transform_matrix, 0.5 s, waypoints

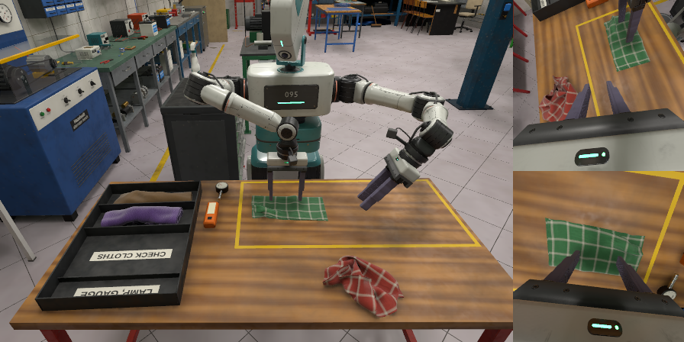R 409 -31 870, 0 0 -100, -3 -100 0, 90. L 559 188 962, 0 -57 -82, -99 14 -9, 40. Base. Camera 1299 -106 1535, -85 -2 -53, -1 100 -2
right matrix: 0.999 -0.034 0.000 0.409 -0.034 -0.999 -0.004 -0.031 0.000 0.004 -1.000 0.870; gripper: 0.090
left matrix: -0.164 -0.986 -0.002 0.559 -0.807 0.135 -0.575 0.188 0.567 -0.093 -0.818 0.962; gripper: 0.040
base: 0.000 0.000 0.000

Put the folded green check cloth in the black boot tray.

right matrix: 0.999 -0.035 -0.001 0.410 -0.035 -0.999 -0.004 -0.022 0.000 0.004 -1.000 0.834
left matrix: -0.164 -0.986 -0.002 0.559 -0.807 0.135 -0.575 0.188 0.568 -0.093 -0.818 0.962
